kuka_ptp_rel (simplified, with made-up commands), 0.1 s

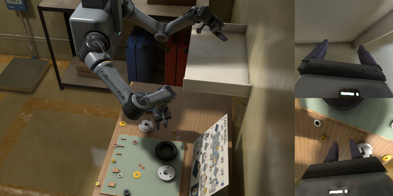R joints 61 40 -99 101 -66 -27 29, 370 -188 64, 0 0 -100, -88 -48 0, 37. L joints 46 12 -18 97 -27 -108 41, 662 244 462, 59 38 -71, -22 92 31, 94. Torso joints 617. Base. Camera 529 -1406 1459, -14 71 -69, 98 18 -2

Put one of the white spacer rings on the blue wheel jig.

R: PTP_REL {A1 0.09, A2 0.00, A3 -0.03, A4 -1.47, A5 0.59, A6 0.72, A7 -1.43}
L: PTP_REL {A1 -0.01, A2 -0.04, A3 0.04, A4 0.06, A5 0.00, A6 -0.08, A7 -0.04}
